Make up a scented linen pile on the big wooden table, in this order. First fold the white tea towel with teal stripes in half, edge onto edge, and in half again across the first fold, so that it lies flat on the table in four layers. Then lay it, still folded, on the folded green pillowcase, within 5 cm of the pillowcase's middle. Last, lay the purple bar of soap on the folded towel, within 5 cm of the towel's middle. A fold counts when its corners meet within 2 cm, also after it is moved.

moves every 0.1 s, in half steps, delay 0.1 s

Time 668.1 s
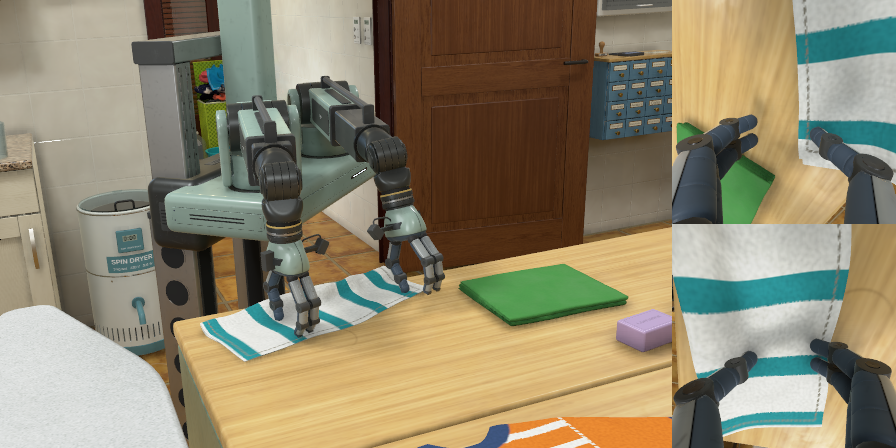C518 R476636543502600501562499422058t500462645i512536647m488538647e471574567 L533634570519595476441531575058t500538646i512463647m488463647e517575609

R494502515509490491500i500500501 L484500533500490500500
R494502515509490491500i500501500m500497500 L484500533500490500500
R492502514509490494500 L485500531500492500500
R492502514509490494500 L487500530500492500500
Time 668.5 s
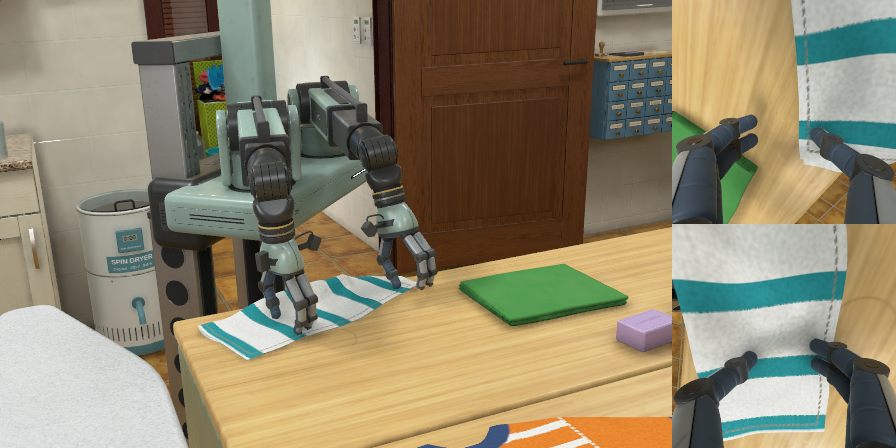C518 R475636545507600505566499425058t500462645i512536647m488537647e468574567 L530634575520595477437531571058t500538645i512463647m488463647e513575614

R492502514509492494500m500497500 L487500530500492500500
R494502513508492496500 L486500527500492500500
R498502510507494497500 L492500519500494500500
L496500509
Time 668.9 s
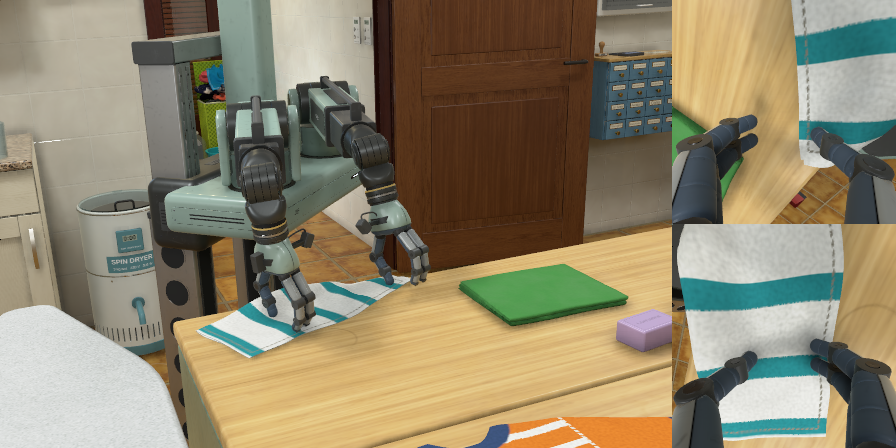C518 R474636547510599509570499429058t500462645i512536647m488537646e465574566 L528634580522595478433531568058t500538645i512463647m488463647e511575618

Rm500497500
hold
hold
hold
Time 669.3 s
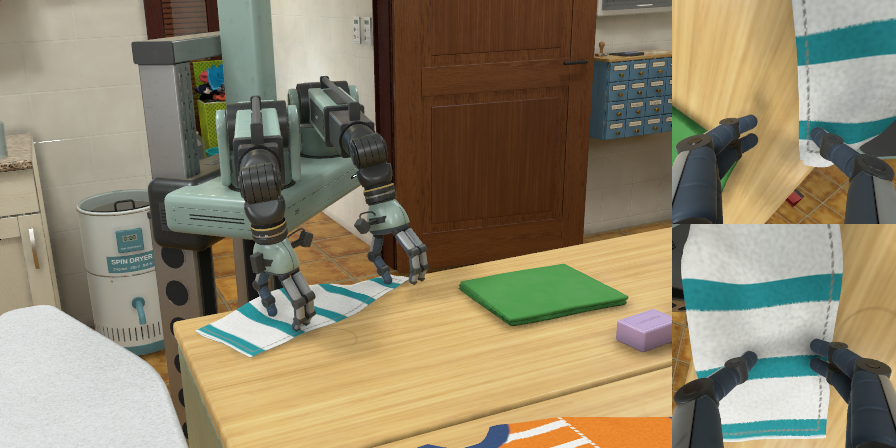C518 R474636547511599509570499429058t500462645i512536647m488536646e465574566 L528634580522595478433530568058t500538645i512463647m488463647e510575618

hold
hold
Rm500498501
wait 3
R499504502
R500504500 L504498498t500502501
R501502498500504503500m500498501 L507500490500504500500
R503502495498508506500 L512500479500508500500
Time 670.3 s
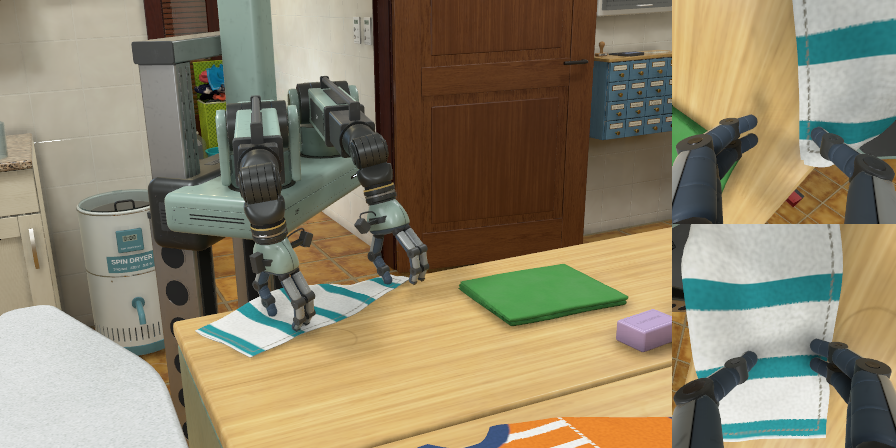C518 R474636547511599509570499429058t500462645i512536647m488536647e465574566 L528634580521595478434530568060t500540646i512463647m488463647e511574618

R504502491497510508500m500499501 L516500470498510499500
R505502486496512509500 L519500462498510499500t500499500
R507502483493512510500m500502500 L520502461498512499500
R507502483493514510500 L521502456498514499500
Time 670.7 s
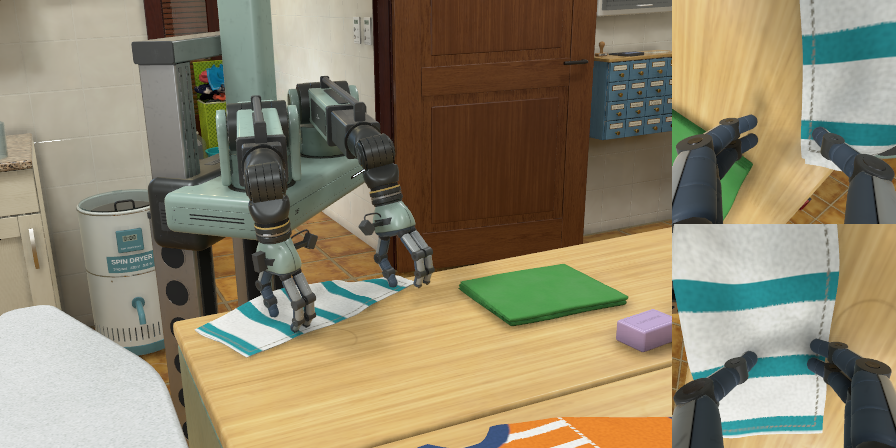C518 R475636544506600504564499423056t500462645i512536647m488533646e468574567 L531634573520595477439530573060t500540646i512463647m488463647e514574612

R507502483494514508500m500505500 L522500454498514499500t500498500
R508500481495516507500 L523500450500514500500
R509500480497516508500m500505501 L524500448500516500500
R509500480497516508500m500505501 L522500447498516499500t500498499
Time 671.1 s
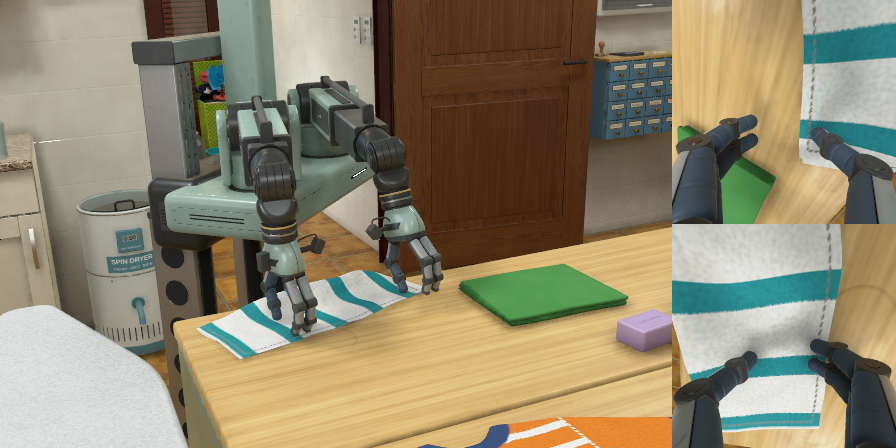C518 R476637541502600501558500418057t500462645i512537647m488535646e471574565 L534634565518595476445530578059t500539646i512463647m488463647e518574604

R508500481498516506500m500505501 L521500449498516499500
R508500481499516502500i500501500m500505501 L518500449498516499500
R508500481500516500500 L518500449500516500500
R508500481500516500500 L517498451499516502500
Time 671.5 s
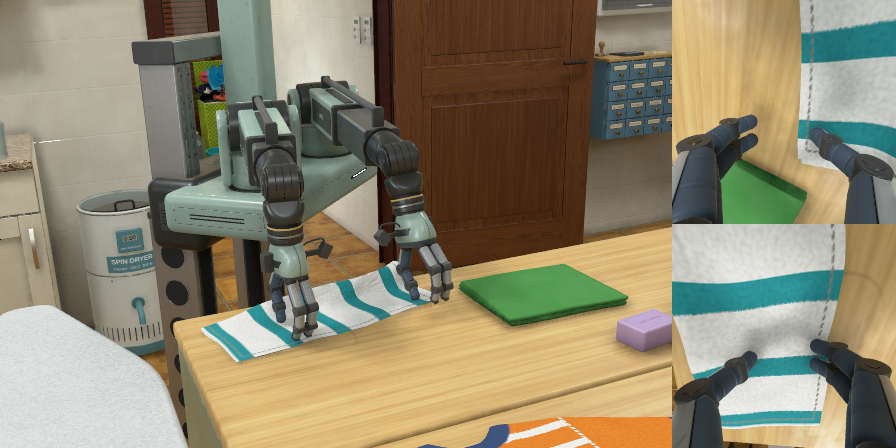C518 R477636537500600500548500412058t500462645i512537647m488537647e473574563 L538634554515595474454530584057t500537645i512463647m488463647e522575596

R507502483500514500500m500505500 L517498455499514502500
R506502485500512500500 L513498460498512499500t500501500
R505500486502512501500 L512500462498512499500
R505500489502510501500 L510500468500510500500
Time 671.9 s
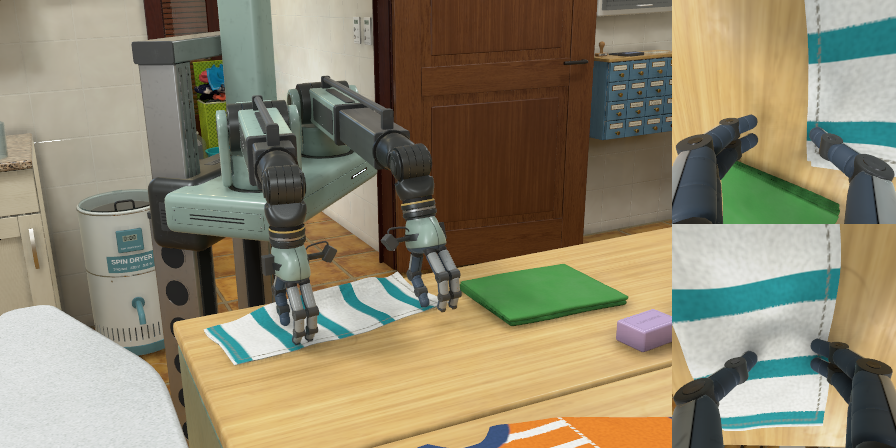C518 R478637535500600500542500409059t500462645i512537646m488538646e473574560 L540634548513595472461531587058t500538645i512463647m488463647e526575589

Rm500503501
L503498492t500500501
Rm500502501
hold
hold
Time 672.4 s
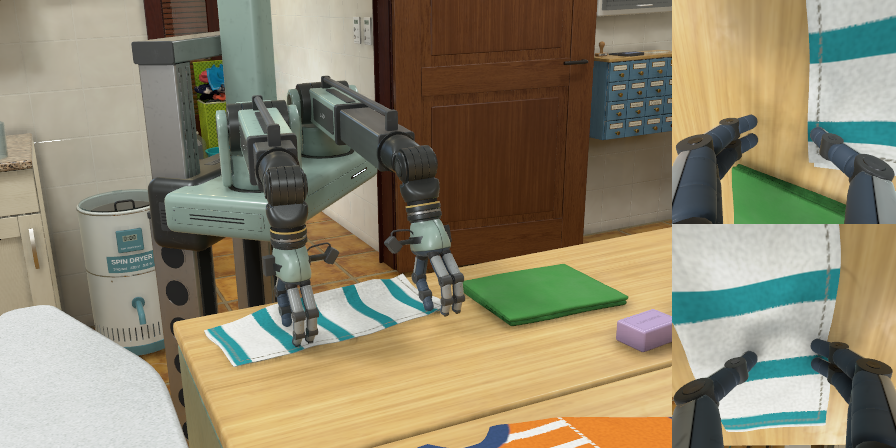C518 R478637534500600500540500408059t500462645i512537646m488538646e474574559 L540634545512595472463530588058t500538646i512463647m488463647e527575586

hold
Rm500502500
L500502500
Rm500501500
hold
Lt500501500
Rm500501501
hold
Rm500500501 L502498501
R500486500 L502486501
R500470500 L500468500
R502442501 L502442501
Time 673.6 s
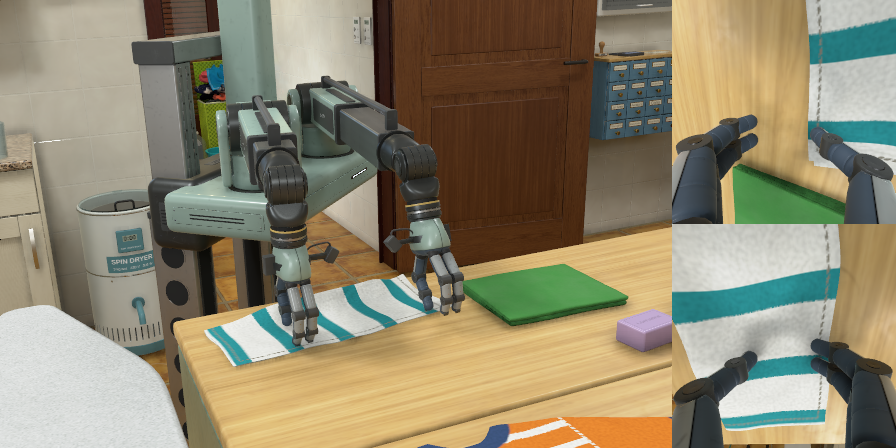C518 R478634534500600500540500408059t500462645i512537647m488538647e474573559 L540631545512595472463530588058t500538646i512463647m488463647e527573586

R503420502m500499499 L502420504
R511418508500494500500 L509414519500498500500
R523430516500486500500 L518422537502494501500
R534454524500474500500 L530444565505490503500
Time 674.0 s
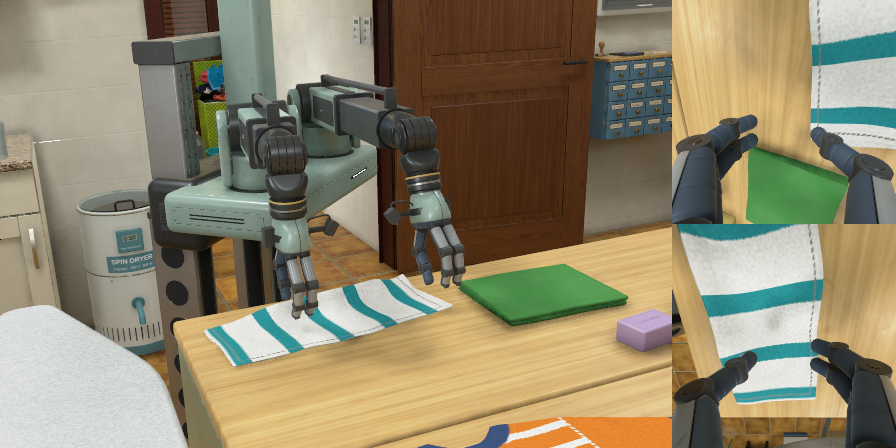C518 R481620535500600500544500410058t500462645i512537647m488537646e475562559 L542617549512595473461530587058t500538646i512463647m488463647e528561589

R541472529500462500500 L541462588505488506500
R549488532500456500500 L548476602505486506500
R552494534500454500500 L551482609507484505500
R554498535500456500500 L549484611508484506500
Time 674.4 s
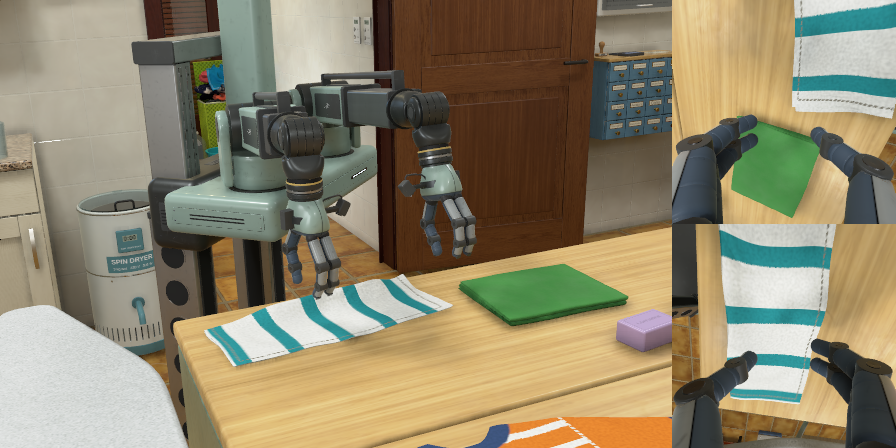C518 R489618541500600500567500425058t500462645i512537647m488537646e481560564 L550612567511597477452525584058t500538646i512463647m488463647e534556603

R552500537500456500500 L551484609508484506500
R554500538500454500500 L549484608508484506500
R555500536500454500500 L549486608507484505500
R554498535500454500500 L551486609507484505500
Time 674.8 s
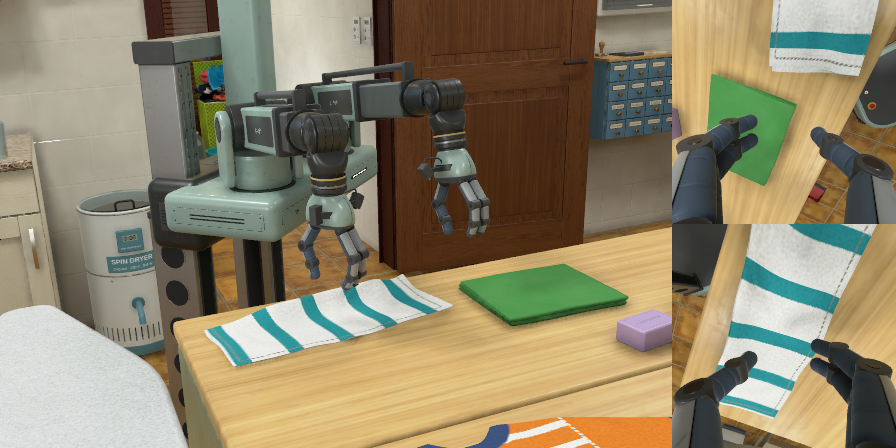C518 R498618546500600500583500444058t500462645i512537647m488537646e489560570 L558610584510598482444521580058t500538646i512463647m488463647e542554618

R554498535501456498500 L551484609508486506500
R554498535501456498500 L551484609508486506500
R554500535500456500500 L549484608508484506500
R554500535500454500500 L549484608508484506500
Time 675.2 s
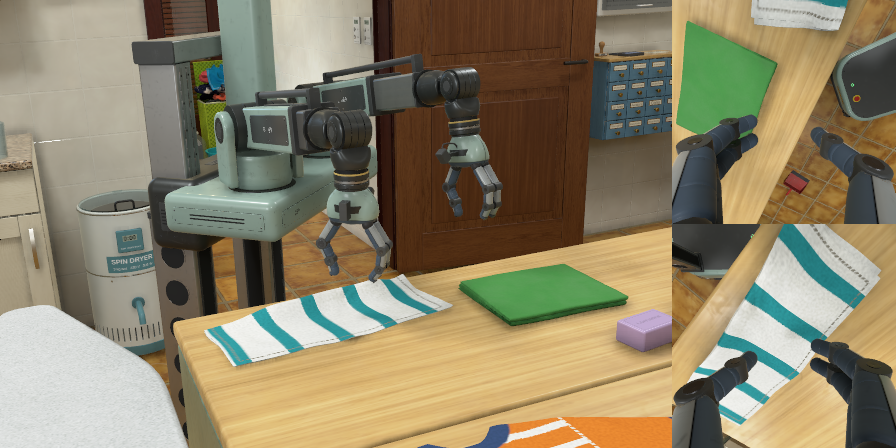C518 R508618553500600500596500473058t500462645i512537647m488537646e496560575 L568607606508599488435514575058t500538646i512463647m488463647e549551633

R552498537500454500500 L551484609508484506500
R552498537500454500500 L551484609508484506500
R554498535500456500500 L551486609508484506500
R554500535501456498500 L549484608508484506500
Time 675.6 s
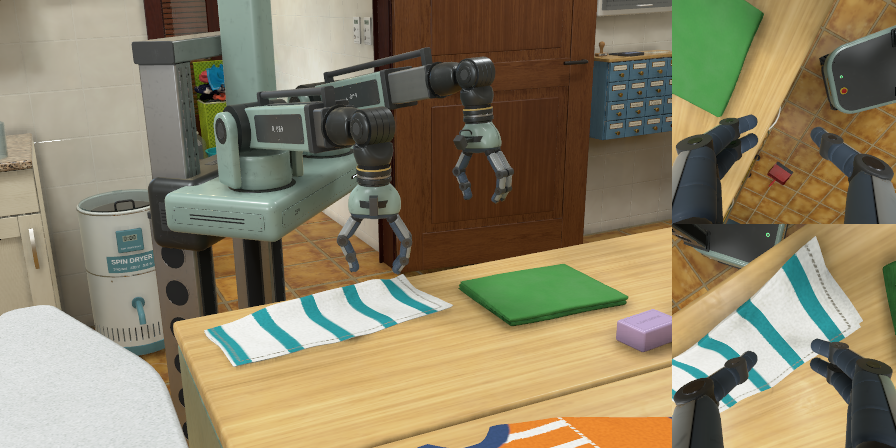C518 R517618559500600500600500498058t500462645i512537647m488537646e503560580 L576605624505600492428509569058t500538646i512463647m488463647e557549647

R554500535501456498500 L549484608507486505500
R554498535500454500500 L549484608507486505500
R554498535500454500500 L549486608508484506500
R554498535500454500500 L549484608508484506500
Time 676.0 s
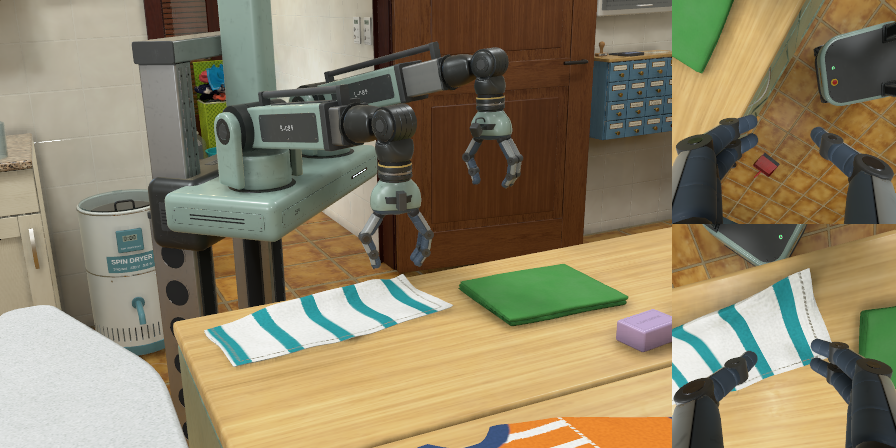C518 R528619566500600500595500530058t500462645i512537647m488537646e511560584 L586602646502600497421503561058t500538646i512463647m488463647e565547662

R552500534500458500500 L548484602508486506500
R536500525500470500500 L534488573505490503500
L518494537
L505498511
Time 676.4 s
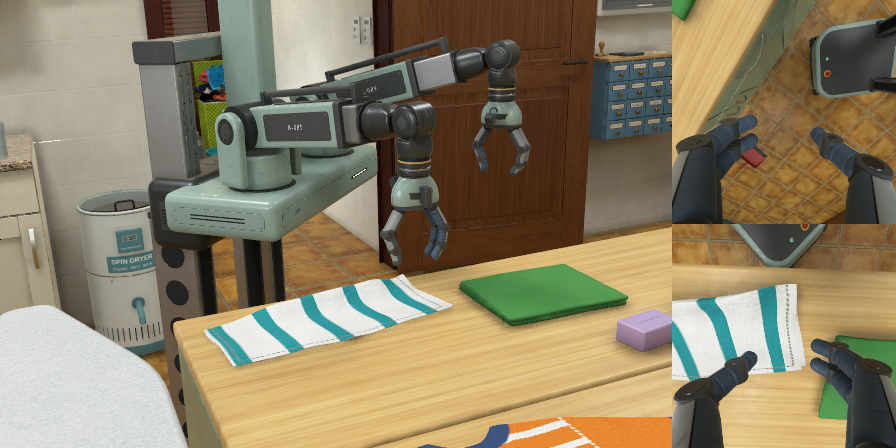C518 R533619570499600500589501545058t500462645i512537647m488537646e516560588 L592600657500600499418500557058t500538646i512463647m488463647e572545671

R500498500
hold
R500502500
R502528504
R506558509500498500500
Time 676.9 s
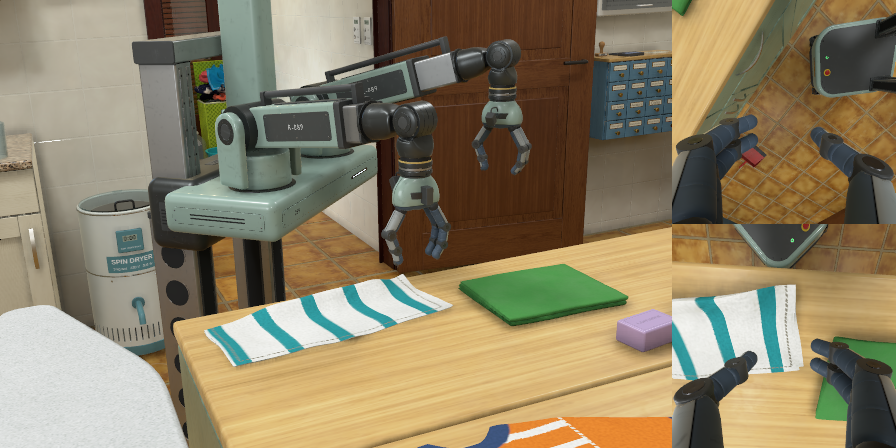C518 R533620570500600500589500545058t500462645i512537647m488537646e516561588 L592600657500600500418500557058t500538646i512463647m488463647e572545671

R508572510
R504568508
R502552504
R500538503
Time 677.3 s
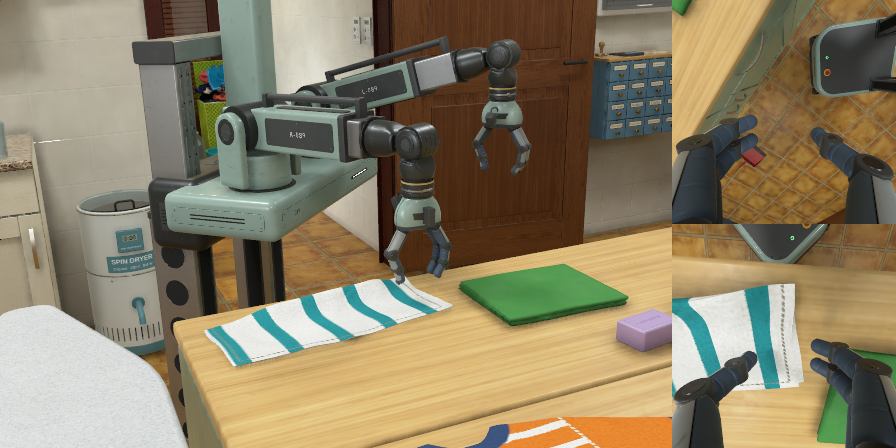C518 R534632571500600500589501546058t500462645i512537647m488537646e517571589 L592600657500600500418500557058t500538646i512463647m488463647e572545671

R500528500
R500524500
R500516500
hold
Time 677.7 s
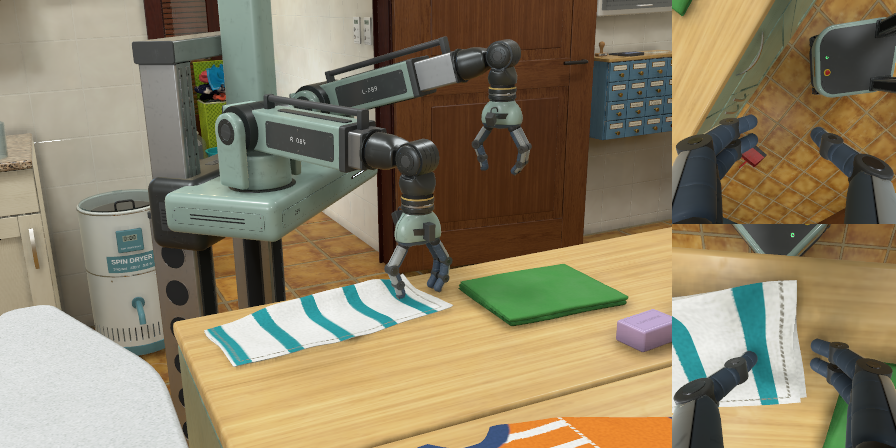C518 R534637571500600500589500546058t500462645i512537646m488537646e517574589 L592600657500600500418500557058t500538646i512463647m488463647e572545671

hold
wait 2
R498502499t500505500i500495500m500495500
R495502497
R493502495
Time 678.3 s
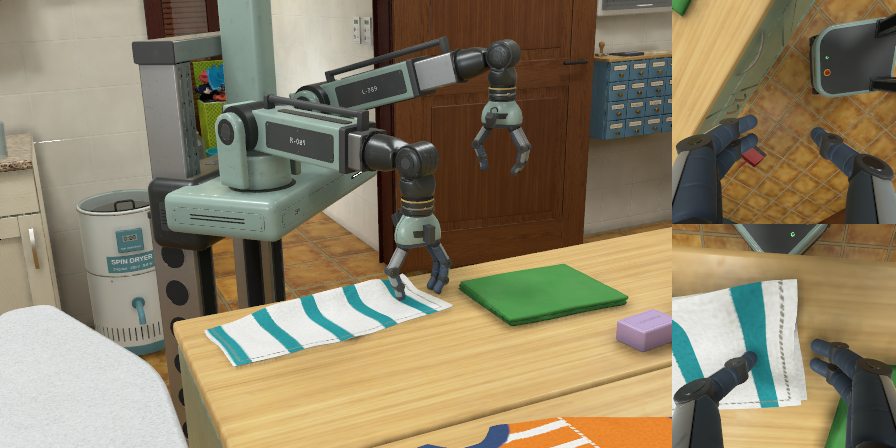C518 R534637571499600500589501546053t500464645i512534646m488533646e517574589 L592600657500600500418500557058t500538646i512463647m488463647e572545671

R493502495503500500500t500505500i500495500m500495500
R494502498t500505500i500495500m500495500
R494502498t500505500i500495500
R494502498t500504500i500495500m500495500
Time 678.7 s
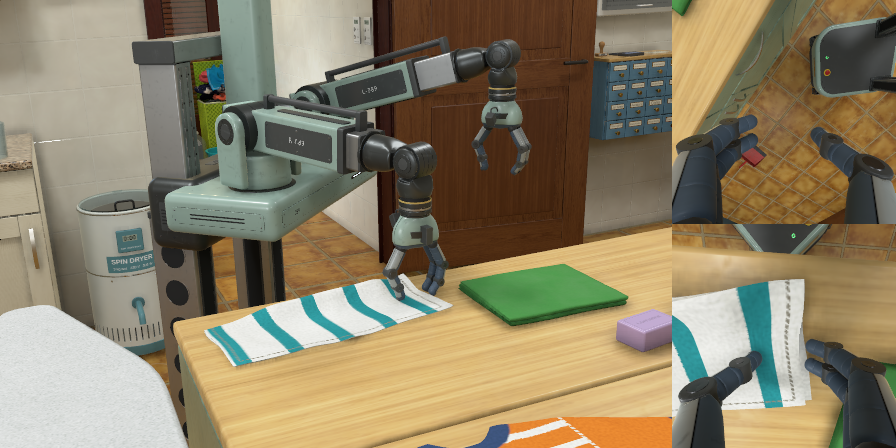C518 R533637571499600500589500546045t500468645i512530646m488530646e516574588 L592600657500600500418500557058t500538646i512463647m488463647e572545671

R493502495t500504500i500495500m500495500
R493502495t500504500i500495500
R493502495t500504500i500495500m500495500
R493502495t500504500i500495500m500495500
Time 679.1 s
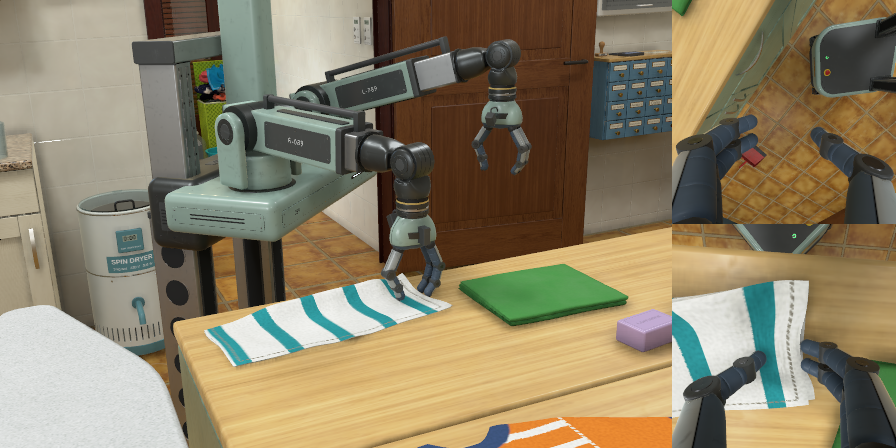C518 R532637570500600501589500546034t500473645i512524646m488525646e515575588 L592600657500600500418500557058t500538646i512463647m488463647e572545671

R493502495i500495500
R492502497502500501500t500504501i500495500m500495500
R492502497i500495500m500495500
R492504497t500504501i500495500
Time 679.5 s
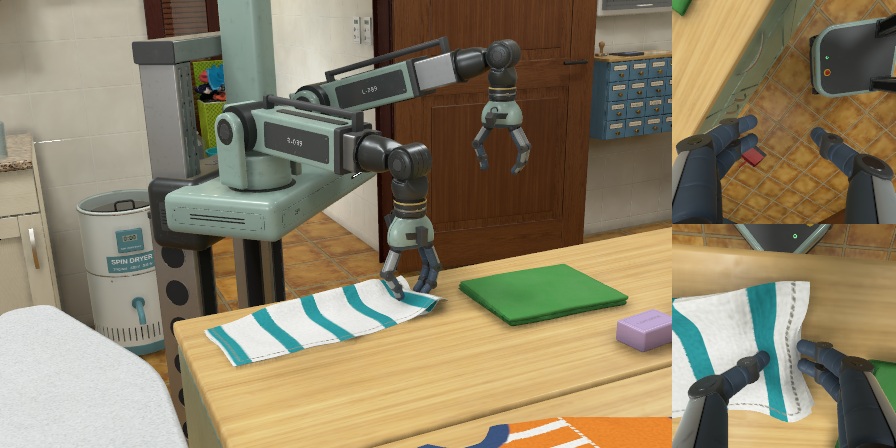C518 R530637569499600501589500546026t500477645i512521647m488521646e514574587 L592600657500600500418500557058t500538646i512463647m488463647e572545671

R493504495t500504500i500494499m500496500
R493504495t500505500i500494499m500496500
R493504495t500505500i500493499m500496500
Rm500496500
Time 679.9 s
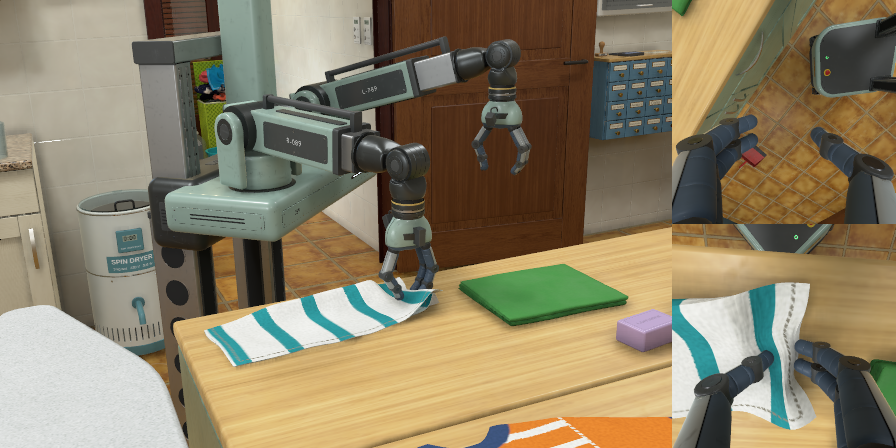C518 R529637569499600501589500546018t500482645i512518647m488517646e513574587 L591600657500600500418500557058t500538646i512463647m488463647e572545671

Rt500504500m500496500
Rt500504500i500494499m500495500
Rt500499500m500495500
Ri500494499m500501500
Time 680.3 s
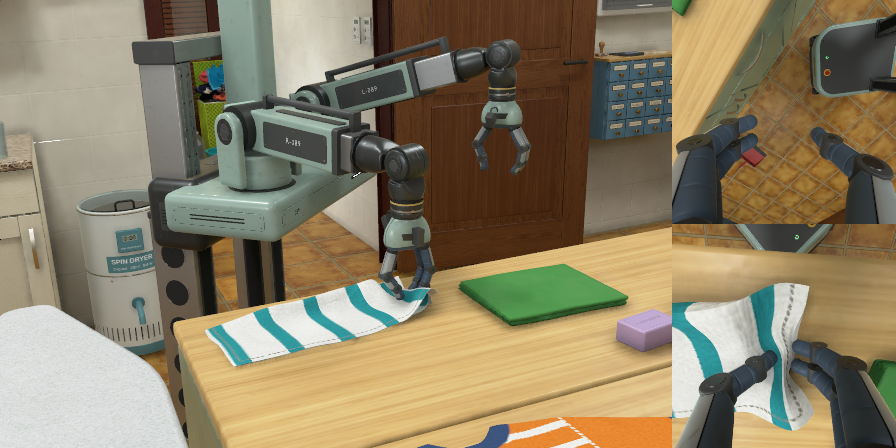C518 R529637569499600501589500546013t500484645i512516647m488513647e513574586 L591600657500600500418500557058t500538646i512463647m488463647e572545671

Ri500494500
hold
Rt500504499i500496498m500496499
Rt500516494i500487495m500486495
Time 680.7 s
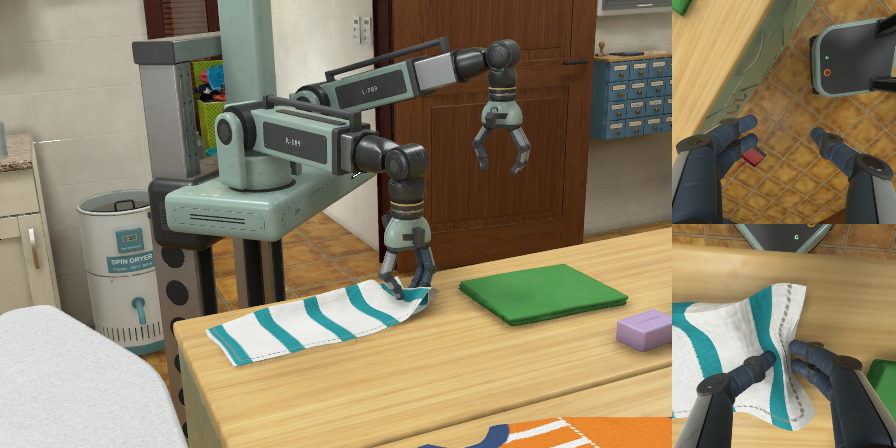C518 R529637569499600501589500546012t500484644i512513647m488513646e513574586 L592600657500600500418500557058t500538646i512463647m488463647e572545671

Rt500526487i500480490m500478490
Rt500525486i500479489m500479490
Ri500480490
Rm500481491
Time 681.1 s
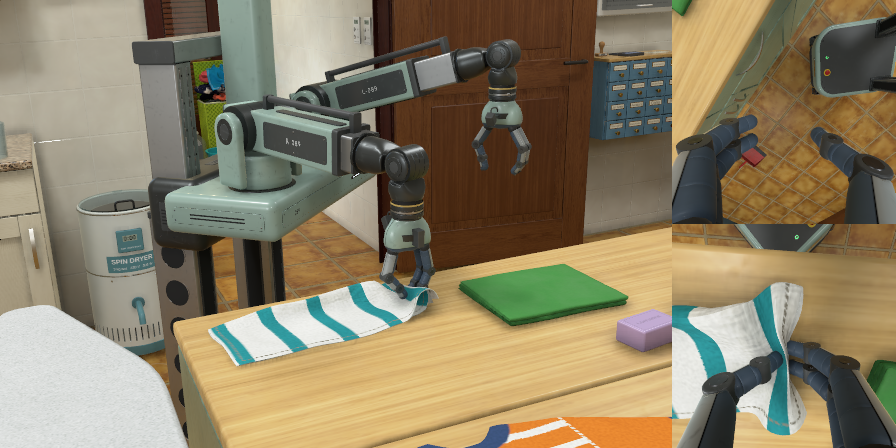C518 R529637569499600501589500546001t500491642i512509645m488508645e513575586 L592600657500600500418500557058t500538646i512463647m488463647e572545671

R500498500
R498488499
R497474498
R491458496
R486446492502500501500
R476440488
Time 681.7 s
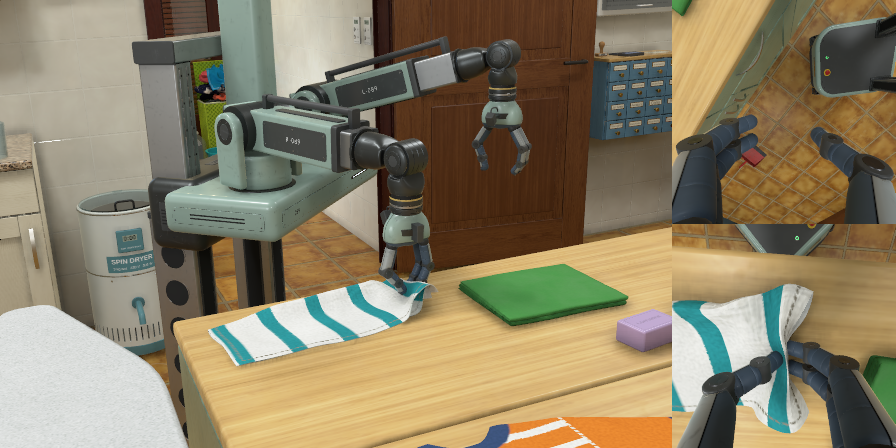C518 R528632568499600501589500546001t500491642i512509645m488508645e512570586 L592600657500600500418500557058t500538646i512463647m488463647e572545671

R472436485503500502500
R476452488
R487474494
hold
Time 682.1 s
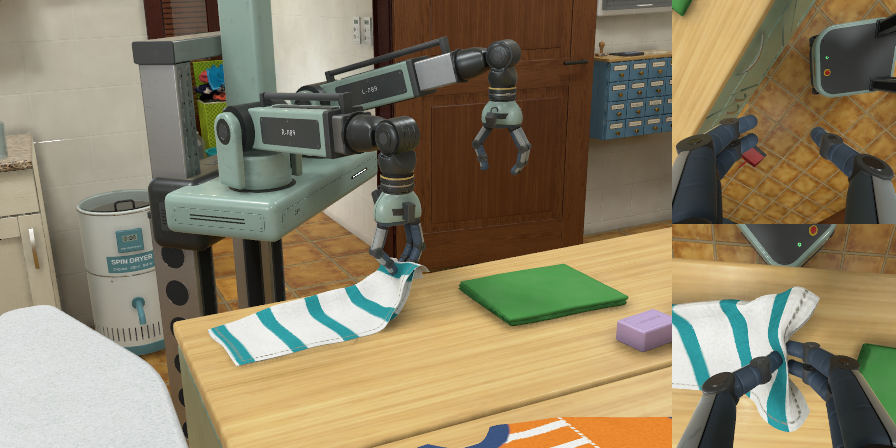C518 R523623566498600503589500546001t500491642i512509645m488508645e509563583 L592600657500600500418500557058t500538646i512463647m488463647e572545671

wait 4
R500500500
hold
hold
hold
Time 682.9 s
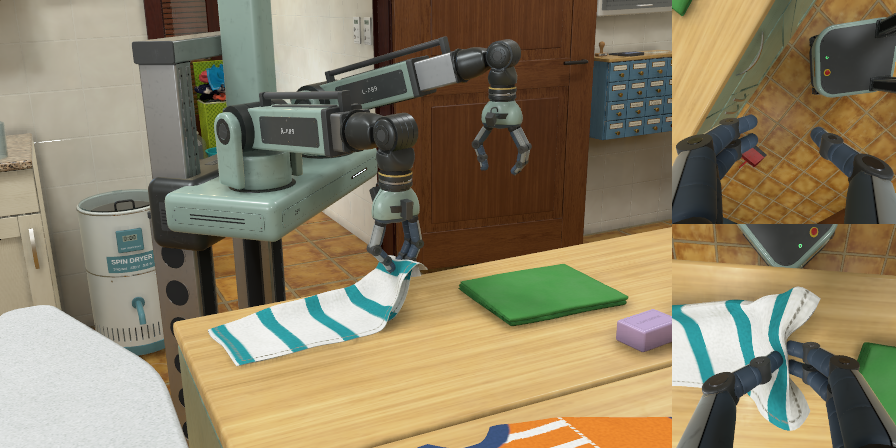C518 R523623566498600503589500546001t500491642i512509645m488508645e509563583 L592600657500600500418500557058t500538646i512463647m488463647e572545671

R479476488
R457456475
R433446463
R425452457
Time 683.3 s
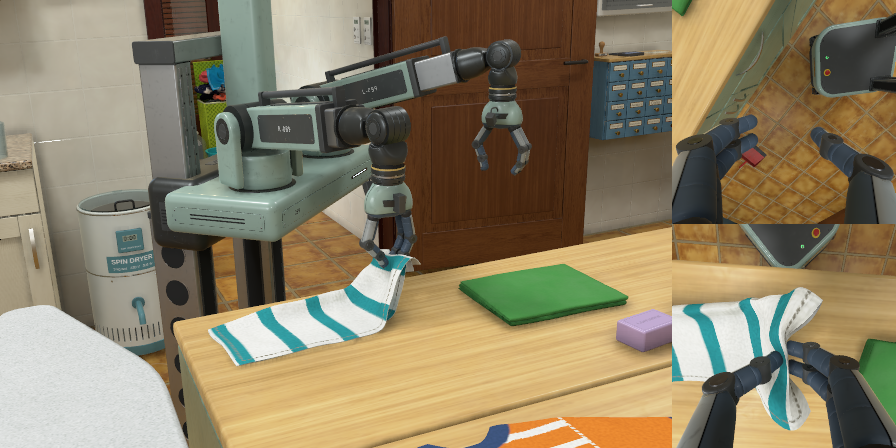C518 R515616561498600503589500546001t500491642i512509645m488508645e504559580 L592600657500600500418500557058t500538646i512463647m488463647e572545671

R418466453498500499500
R415478450
R411494450
R411508450497500500500
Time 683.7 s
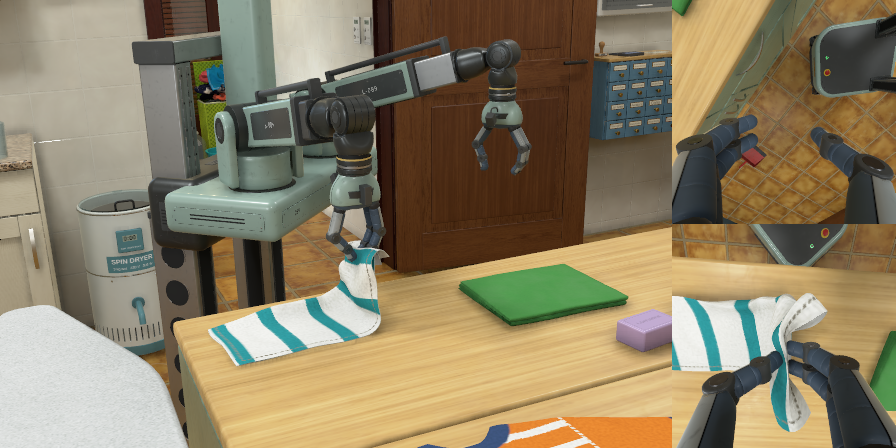C518 R500613552499600503589499546001t500491642i512509645m488508645e492556574 L592600657500600500418500557058t500538646i512463647m488463647e572545671

R412522451496500499500
R416528453
R423534456497500500500
R433536460
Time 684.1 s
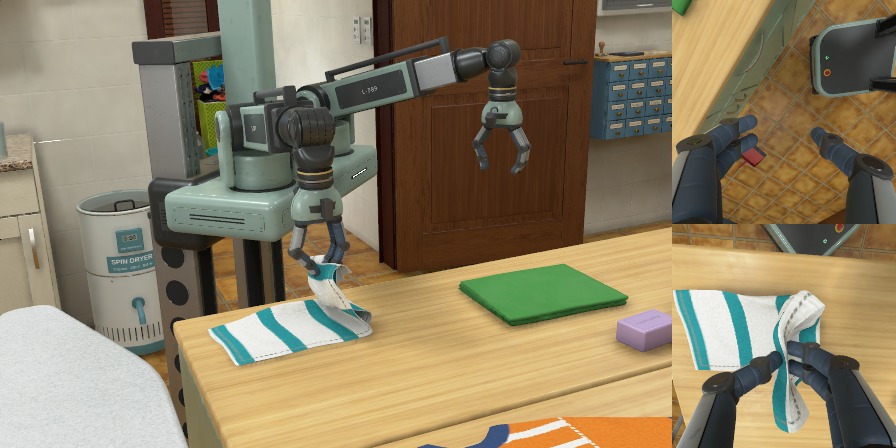C518 R486617544500600501589499546001t500491642i512509645m488508645e480559568 L591600657500600500418500557058t500538646i512463647m488463647e572545671

R443540467
R449542472
R454540475
R458536476
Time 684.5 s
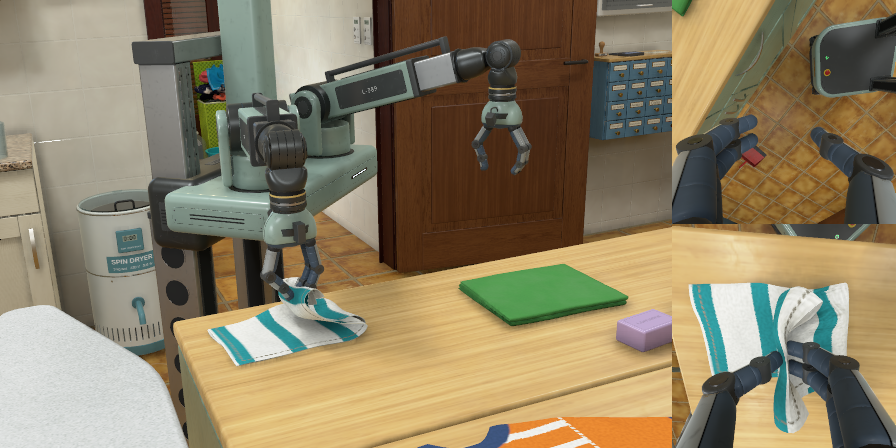C518 R476625539500600501589500546001t500491642i512509645m488508645e472565563 L591600657500600500418500557058t500538646i512463647m488463647e572545671

R463532479
R470524484
R481514489
hold
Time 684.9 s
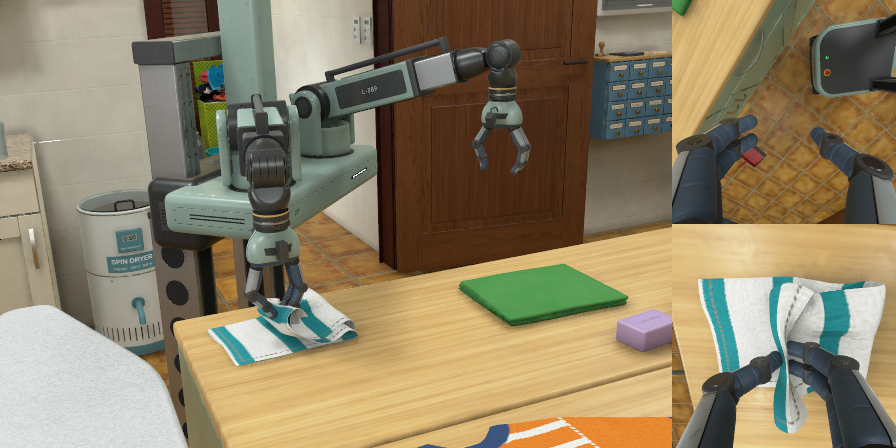C518 R471630535500600501589500546001t500491642i512509645m488508645e468569560 L591600657500600500418500557058t500538646i512463647m488463647e572545671

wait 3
R502498501
R496498499
R487500498
R478500497
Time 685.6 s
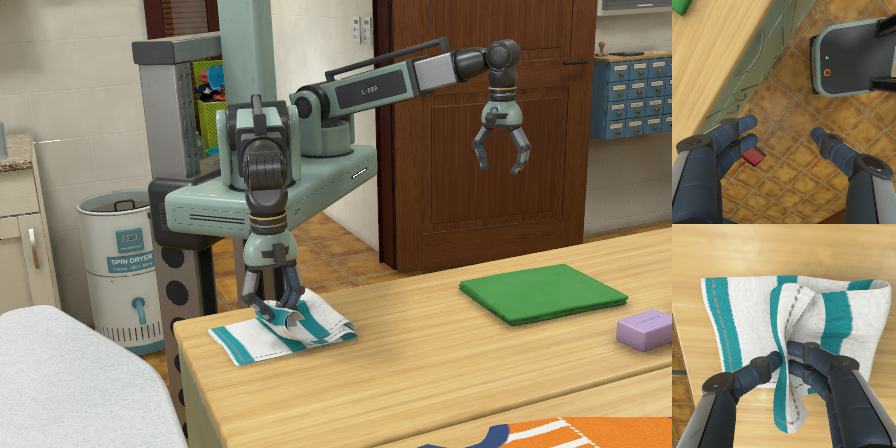C518 R470630535500600500589500546001t500491642i512509645m488508645e467569559 L592600657500600500418500557058t500538646i512463647m488463647e572545671

R475502494
R477500494
hold
hold
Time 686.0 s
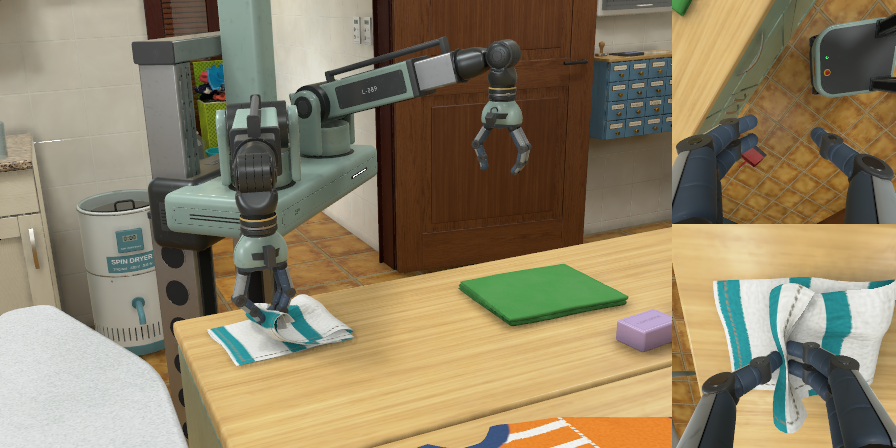C518 R465631534500600501589500546001t500491642i512509645m488508645e464570558 L591600657500600500418500557058t500538646i512463647m488463647e572545671

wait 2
R503498502t500521489i500482491
R507498505t500509495i500493496m500493496
R508498506t500485503i500516502m500517502
R508498506t500468503i500528502m500532502
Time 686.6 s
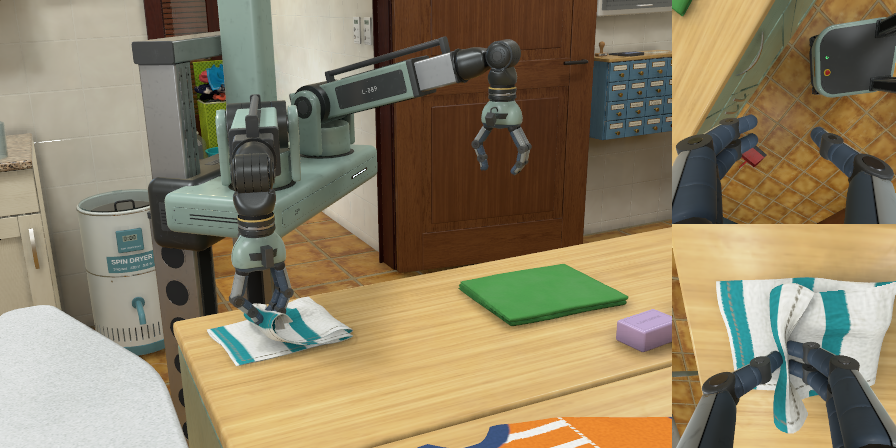C518 R466631534500600500589500546002t500490642i512510645m488509645e464570559 L591600657500600500418500557058t500538646i512463647m488463647e572545671

R508498503t500464503i500531501m500534501
R508498503t500475501i500524500m500524500
R509498504t500490500m500511500
R508496506m500503500
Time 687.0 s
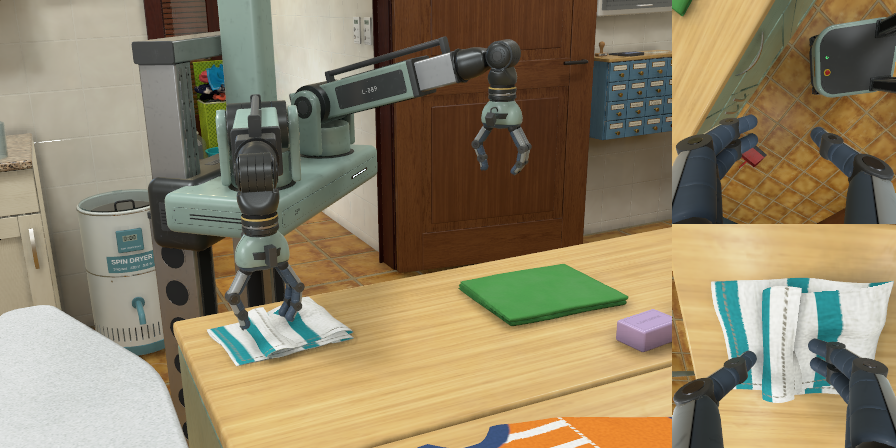C518 R467631535500600500589500546067t500456646i512540647m488542647e465570559 L591600657500600500418500557058t500538646i512463647m488463647e572545671

R508496506i500502500
R507498505
R508498506
R508498506
